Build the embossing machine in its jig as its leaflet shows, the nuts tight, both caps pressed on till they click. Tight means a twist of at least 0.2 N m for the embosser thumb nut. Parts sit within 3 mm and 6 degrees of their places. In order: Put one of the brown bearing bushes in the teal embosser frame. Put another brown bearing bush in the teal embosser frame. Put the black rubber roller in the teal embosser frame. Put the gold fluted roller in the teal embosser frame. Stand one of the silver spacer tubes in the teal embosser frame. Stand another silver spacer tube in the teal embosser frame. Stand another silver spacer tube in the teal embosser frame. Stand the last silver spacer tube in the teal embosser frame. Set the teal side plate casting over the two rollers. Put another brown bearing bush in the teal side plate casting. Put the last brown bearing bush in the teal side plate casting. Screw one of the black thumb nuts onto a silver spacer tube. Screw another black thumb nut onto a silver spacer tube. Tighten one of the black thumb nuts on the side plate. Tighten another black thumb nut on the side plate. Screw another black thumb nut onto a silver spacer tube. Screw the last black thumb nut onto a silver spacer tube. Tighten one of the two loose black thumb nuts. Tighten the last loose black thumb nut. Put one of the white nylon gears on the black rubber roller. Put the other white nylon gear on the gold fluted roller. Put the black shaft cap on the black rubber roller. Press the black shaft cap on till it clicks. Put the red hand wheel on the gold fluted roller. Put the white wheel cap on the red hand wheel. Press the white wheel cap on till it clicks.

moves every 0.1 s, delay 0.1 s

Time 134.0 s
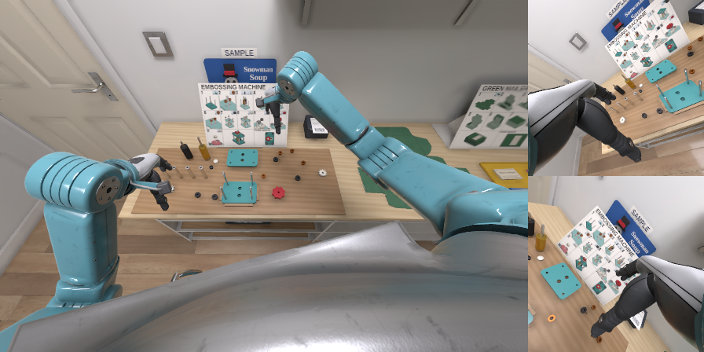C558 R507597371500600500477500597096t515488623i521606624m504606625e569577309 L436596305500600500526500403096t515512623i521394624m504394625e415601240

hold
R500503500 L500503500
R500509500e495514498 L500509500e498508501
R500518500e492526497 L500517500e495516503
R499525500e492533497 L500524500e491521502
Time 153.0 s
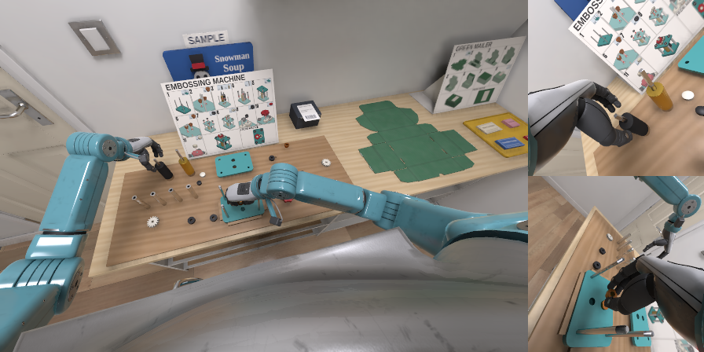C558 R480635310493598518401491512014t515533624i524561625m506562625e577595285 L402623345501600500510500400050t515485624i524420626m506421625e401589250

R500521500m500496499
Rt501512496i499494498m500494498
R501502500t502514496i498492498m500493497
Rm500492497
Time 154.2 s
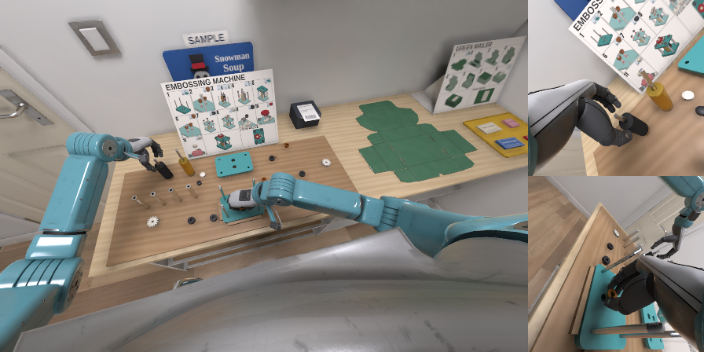C558 R480641310492598518401490511014t515533624i524561625m506561625e578596284 L402623345501600500510500400046t515484624i524422625m506422625e401589250

R501504499 L501507501t500499500i501500500m501500500
R501503500m500495498 L501506501t501490499i500505500m500505500
R501502500t501512497i499494499m500494498 L500505500t500505501i500499501m500500501
R501502500t501512496i499494498 L500505500
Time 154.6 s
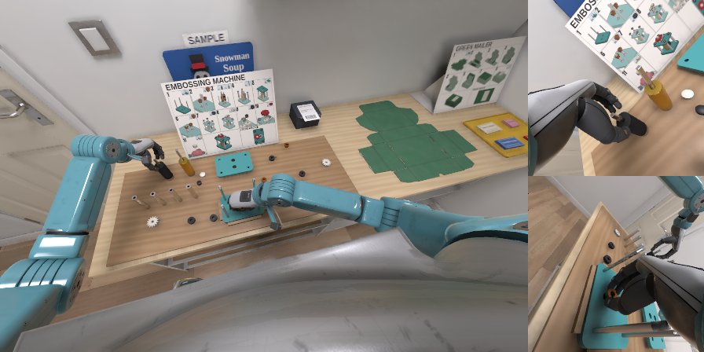C558 R480642309492598518401490511014t515533624i524561625m507562625e578596283 L402626345501600500510500400035t516476624i524426625m506426625e402589250

R500502499 L500506500i500499500
R500502498499500500500t501511497i499494498 L500506501
R500501497 L500506501
R501500498498500499500 L500506500
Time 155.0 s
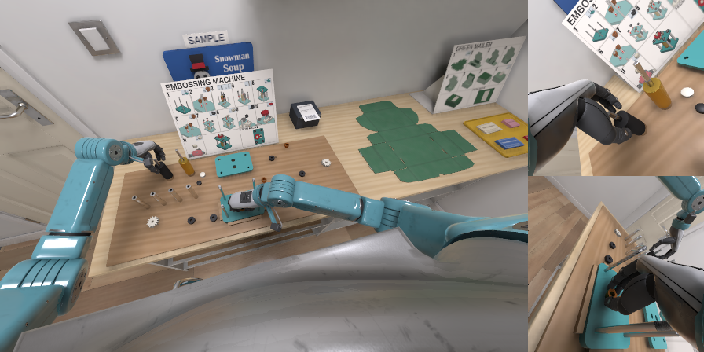C558 R480642309492598517401490512013t515533624i524561625m507561625e578596283 L402628345501600500510500400041t515482624i524425625m506425625e402590250

R500501500495500498500 L500506500
R499501502492500498500 L500506500
R499501503491500498500 L500506500
R499501503492500498500t501510497i499496499m499495498 L500505500
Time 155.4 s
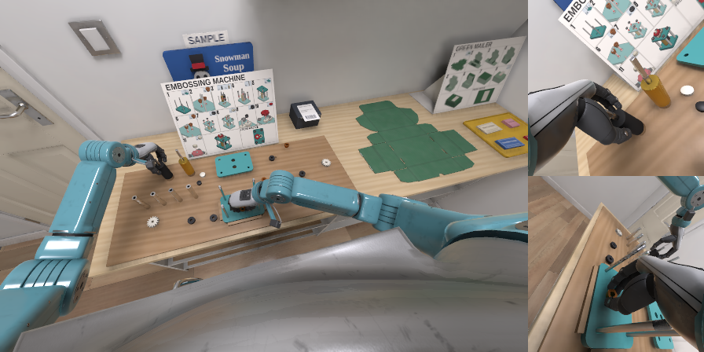C558 R480643309495600508401494512013t515533624i524561625m507561625e576595286 L402631345501600500510500400042t515482624i524425625m506425625e403590250

R499501503493500498500
R500501502495500499500t501509497m500496498
hold
hold
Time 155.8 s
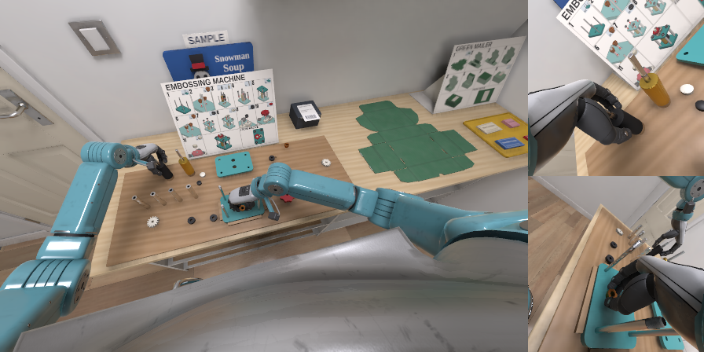C558 R480643310497600501401497513014t515533624i524561625m506562625e575594288 L403632345501600500510500400042t515482624i524425625m506425625e403590250

R500500500t501511497i499494498m500494498
Rt501513497i499493498
Rt501508498i499496499m500496499 Lt500495500i500505500m500505500
Rt500501500i500499500m500499500 L500499499t500494500
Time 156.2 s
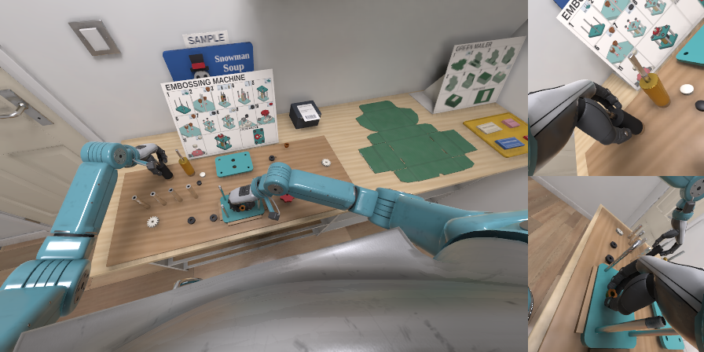C558 R480643310497600501401497513013t515533624i524561625m507562625e575594288 L403632345501600500510500400040t515481624i524426625m506425625e403590250

Rt500499500i500501500m500501500 Li500505500m500505500
Rt500498500i500502500m500502500 L500500500500501500500t500495500i500505500m500505500
Rt500498500i500503500m500502500 Lt500496500i500504500m500505500
Rt500497500i500503500m500503500 Lt500497499i500502499m500502499
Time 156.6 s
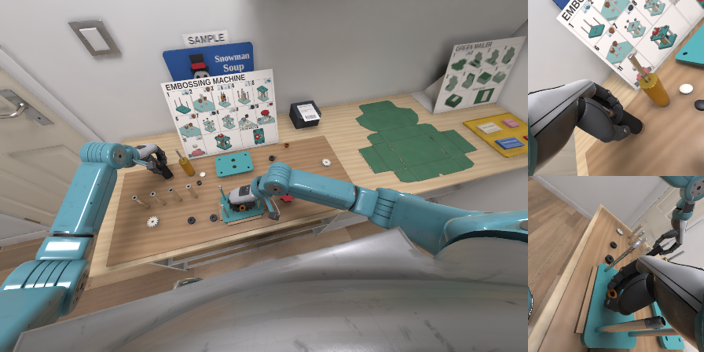C558 R480643310497600501401497513018t515531624i524564625m507564626e575594288 L403631345501600500509500400029t515476625i524432626m506432626e403590250

R500496500t500496500i500503500m500503500 L500498500t501483495i499507498m500506497
R500484500 L500492500t503472490i498513496m500511495
R500472501500501500500 L500484500500499500500
R501466500500504500500 L501475500t502475492i498514496m500512496
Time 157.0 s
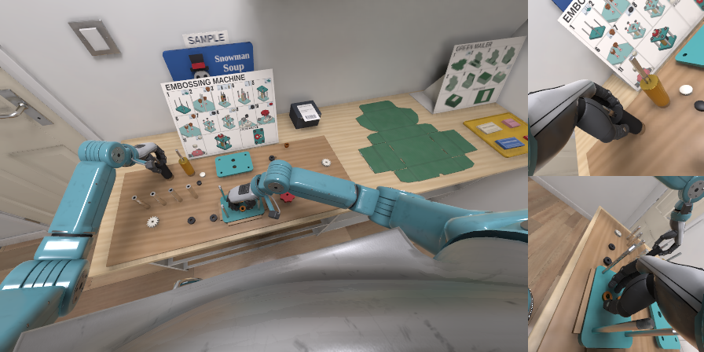C558 R480637310497600501401497513024t515527624i524567625m507567626e575593289 L403628345501600500509500400026t516473624i524432625m506433625e402590250

R504462501500508500500i499501500 L506466498t502479494i498513497m499511497
R510456503500514499500 L518457494t502477493i498514496m499511496
R519452507500520499500t500499500 L531454489t502479494i498512497m500510497
R531453511500526499500 L543459484500499500500t502482495i499511497m500508497
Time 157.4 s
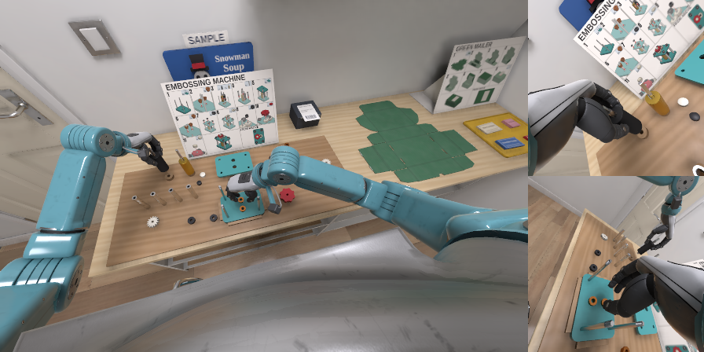C558 R485619311497600501405497531025t515527624i524567625m507567626e578591291 L409612343500600501510500401026t515474624i524432625m506433625e401588251

R543460514499530499500 L552467481t502483495i499510497m500507497
R552471517499532499500 L558474480t501485496i499509498
R557482519499533499500 L559479480499499500500i498508498m500506498
R560491521499533499500 L560483479
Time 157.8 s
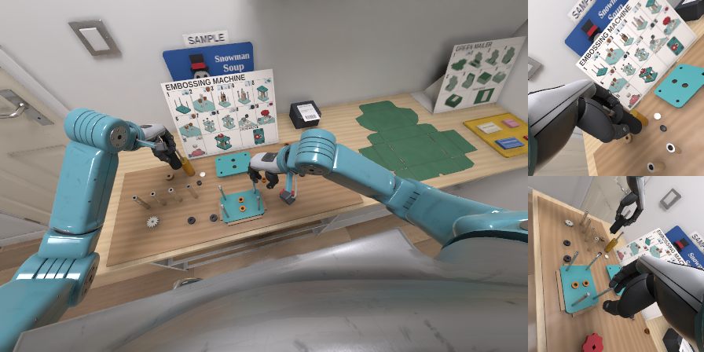C558 R505606318498600501428498569026t515526624i524567625m507567626e589588288 L431601335500600501511501401026t515474624i524432625m506433625e408591254

R561496521499532498500 L561486479t502485496i498509498
R560499520499528498500 L562487478500499500500e524501516
R554501518500523499500 L562492478e513492520
R542504514500516499500 L560501478499499499500e505487521
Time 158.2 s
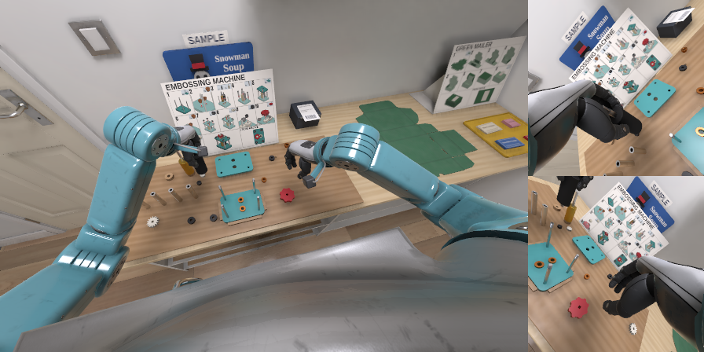C558 R529605325499600500461500592026t515526624i524567625m507567626e604582280 L457596325500600501513501401026t515474624i524432626m506433625e417591261

R528506510500509499500 L555515480499499499500e503486518
R514505505500504499500 L545533483e503495507
L533547487e505508494
Re501498502 L518553492
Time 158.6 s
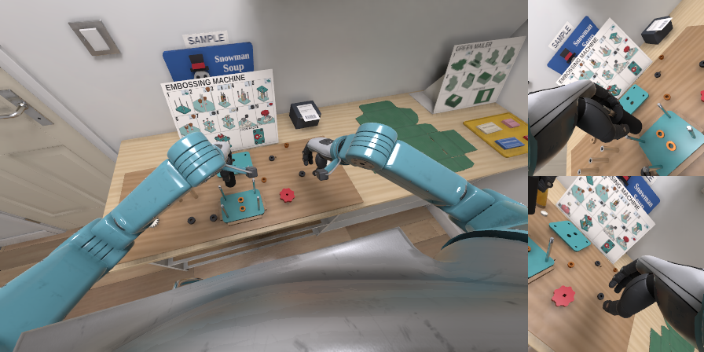C558 R536607328500600500469500595026t515526624i524567625m507567626e609579277 L476608318500600501514501401026t516474624i524432626m506433625e419589264

L508549497e504518478
L502537499
L500523500500500500500
L499510500
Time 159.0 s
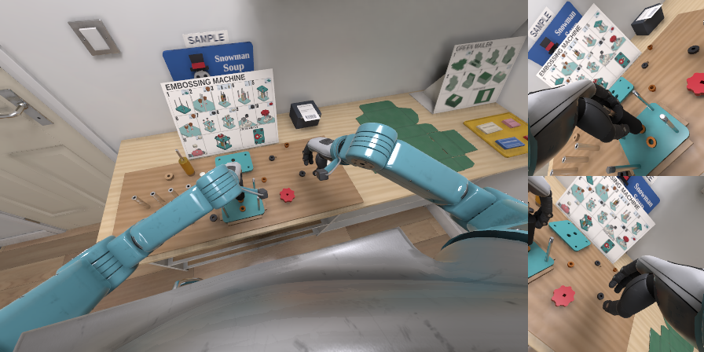C558 R536607328501600500469500595026t515526624i524567625m507567626e609579278 L478623317500600500514500401026t516474624i524432626m506433625e420594257

hold
L500500500
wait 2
L500501500
L500503501
L499505501
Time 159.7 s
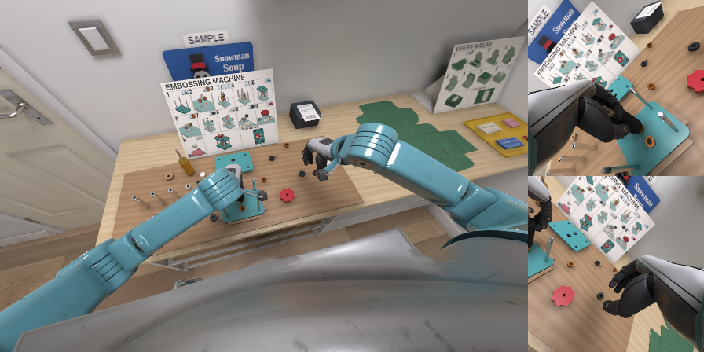C558 R536607328501600500469500595026t515526624i524567625m507567626e609579278 L478624318500600500514500401026t516474624i524432626m506433625e420594257

L499505502
L500505501
L500504501
L500504500
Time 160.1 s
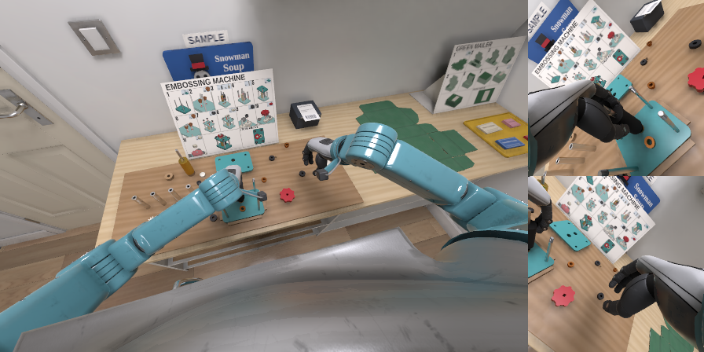C558 R536607328501600500469500595026t515526624i524567625m507567626e609579278 L478627318500600500514500401026t516474624i524432626m506433625e420595256

L500504500
L500504500
L500504500
L500505500
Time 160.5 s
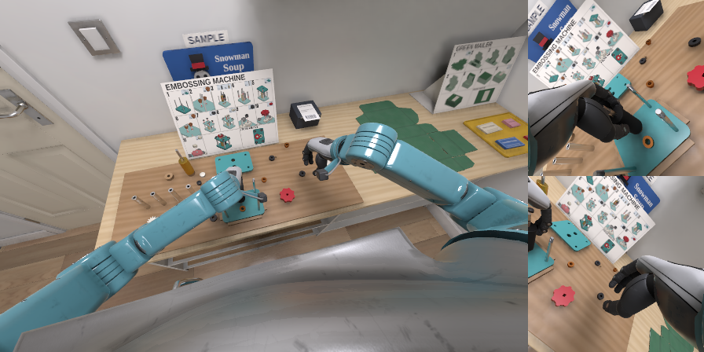C558 R536607328501600500469500595026t515526624i524567625m507567626e609579278 L478628318500600500514500401026t516474624i524432626m506433625e420595256

L500504500
L500503500
hold
hold
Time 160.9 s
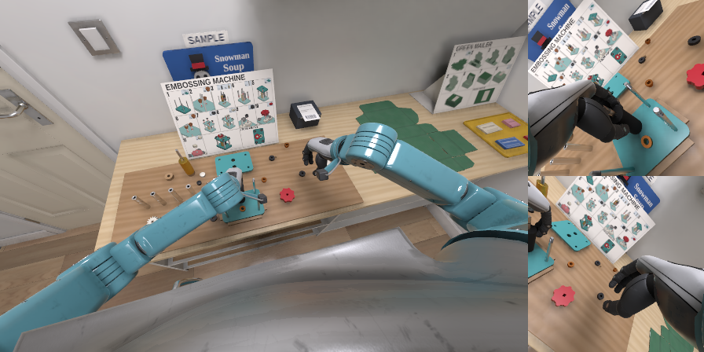C558 R536607328501600500469500595026t515526624i524567625m507567626e609579278 L478630318500600501514500401026t516474624i524432626m506433625e420595255

L500500500
hold
hold
hold
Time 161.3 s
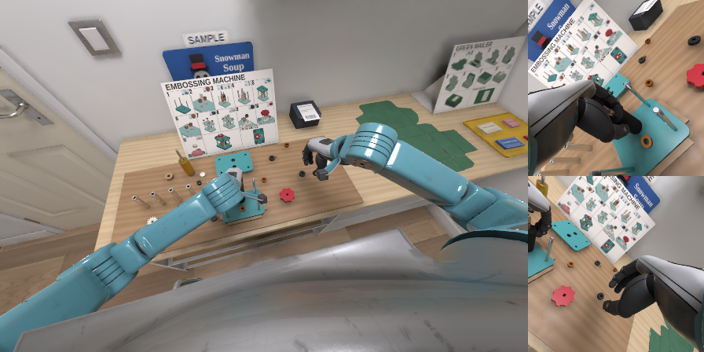C558 R536607328501600500469500595026t515526624i524567625m507567626e609579278 L478629318500600500514500401026t516474624i524432626m506433625e420595255

L500500500
hold
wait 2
Lt500488497i499508498m500505498
L500502500t500495499i500503499m500502499
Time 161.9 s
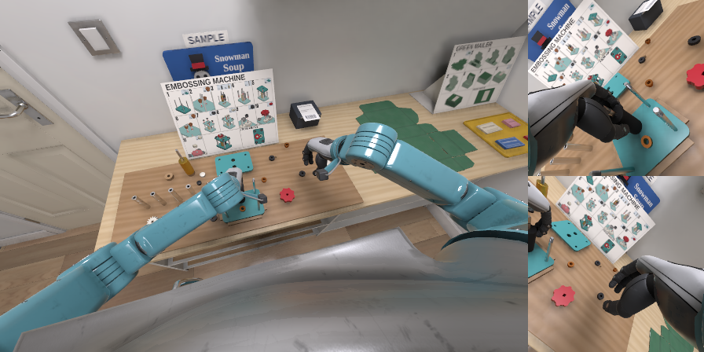C558 R536607328501600500469500595026t515526624i524567625m507567626e609579278 L478629318500600500514500401026t515474624i524432626m506433625e420595255

Lt500501500i500499500m500499500
L500500500i500498500
L499489500500502500500t501501500i500498500m500498500
L496476502500504500500t500502500i500497500m500497500
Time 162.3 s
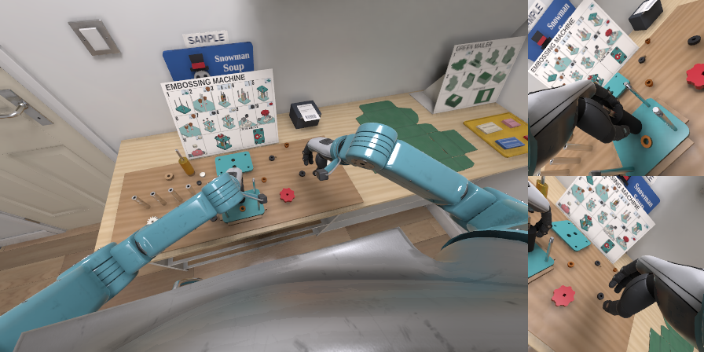C558 R536607328501600500469500595026t515526624i524567625m507567626e609579278 L478628318500600500513500401030t515476624i524430626m506431625e420595255

L485466509500509500500t500505500i500495500m500494500
L472465516500514500500t500506500
L458473525500520500500t500504500m500496500
L448484531499524500500
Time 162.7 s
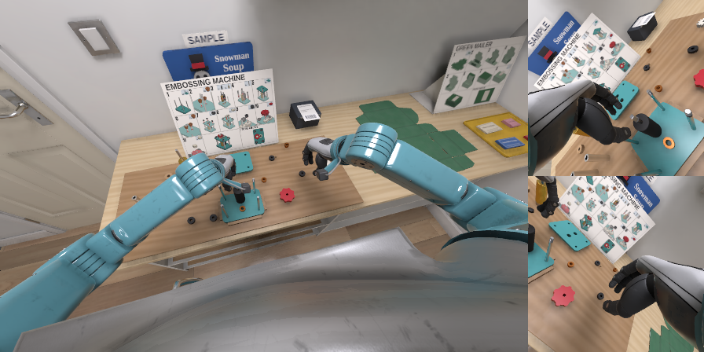C558 R536607328500600500469500595026t515526624i524567625m507567626e609579278 L467615324500600500494500400041t515481624i524425626m506426625e408588259

L443494533499526500500
L442501533500527499500
L442506533500526499500
L442507534501524499500
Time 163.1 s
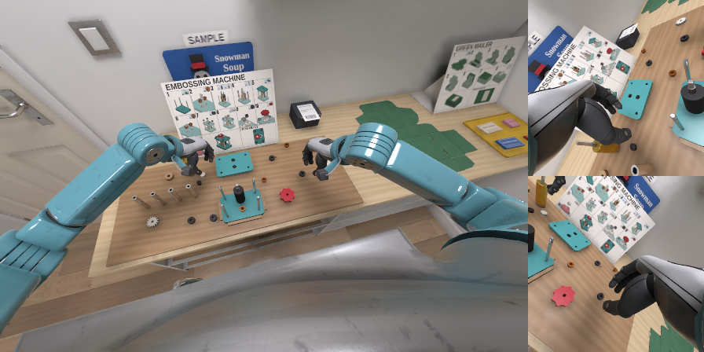C558 R536607328501600500469500595026t515526624i524567625m507567626e609579278 L443615338500600499458499409041t515481624i524425626m506425625e393576258

L446509532501521499500
L452512528501517500500
L469517518500511500500
L484519509500505501500
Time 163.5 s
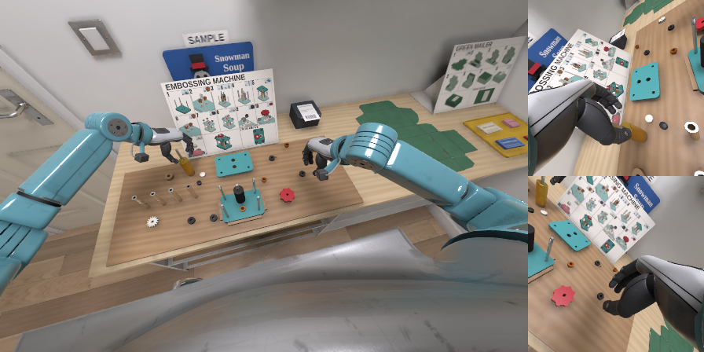C558 R536607328501600500469500595026t515526624i524567625m507567626e609579277 L424620349501600499437500422041t515481624i524425626m506425625e393571263

L495513503
hold
L500501499500500500500
hold
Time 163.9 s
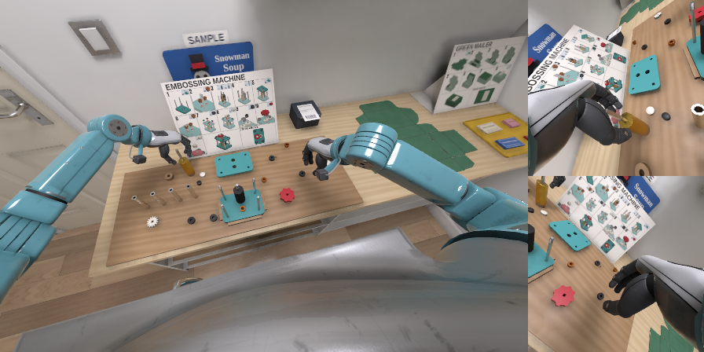C558 R536607328501600500469500595026t515526624i524567625m507567626e609579278 L423623350501600500436500423041t515481624i524425626m506425625e394571264

L500500500
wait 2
L501506500
L501512500
L501517500
L501517500
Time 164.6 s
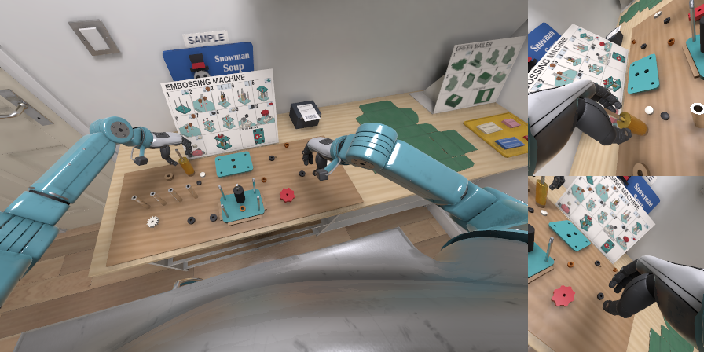C558 R536607328501600500469500595026t515526624i524567625m507567626e609579278 L423626350501600500436500423041t515481624i524425626m506425625e395573264

L500513500
L500508500
L500504500
hold
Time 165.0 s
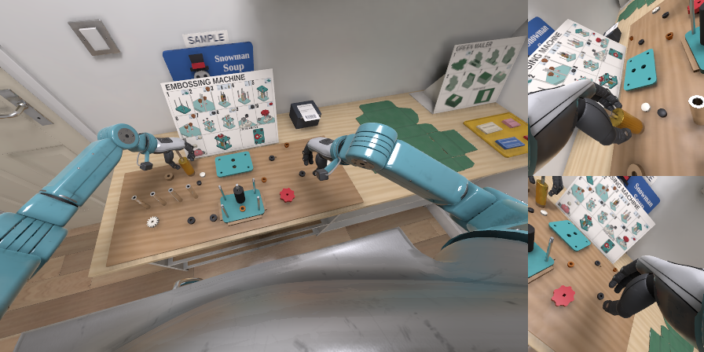C558 R536607328501600500469500595026t515526624i524567625m507567626e609579278 L423631350501600499436500423041t515481624i524425626m506425625e397574264

hold
hold
Lt500495500i500506500m501504500
L501499499
Lt500495500i500506499m500504500
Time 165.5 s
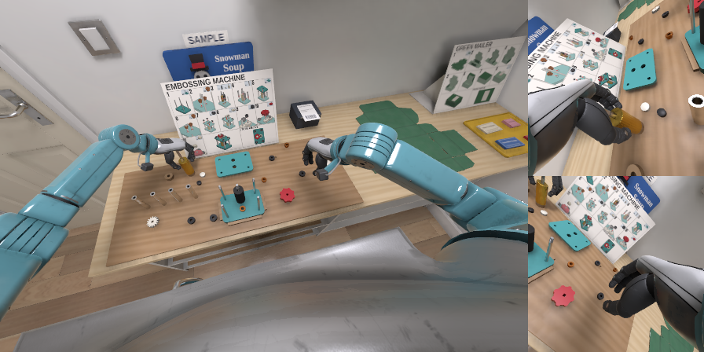C558 R536607328501600500469500595026t515526624i524567625m507567626e609579278 L423631350501600500436500423035t515478624i524429626m507428625e397574264

L500500499500501500500t500496500i500505499m500505500
Lt500501500i500504500
L500499501t500501500i500499500m500502500
L500494500t501487497i499505499m500505498
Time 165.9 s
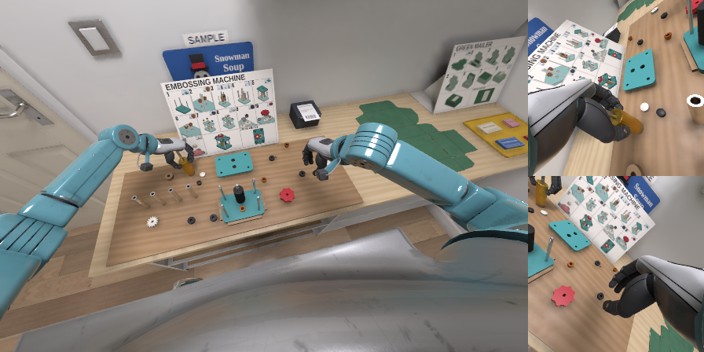C558 R536607328501600500469500595026t515526624i524567625m507567626e609579278 L423631350501600500436500424031t515478624i524432625m507431625e397574264

L500487500500499500500t502473492i498511497m499511496
L501476499t503465487i497516495m499515493
L504466497500501500500t503470489
L514455489500503500500i498517495m500516494
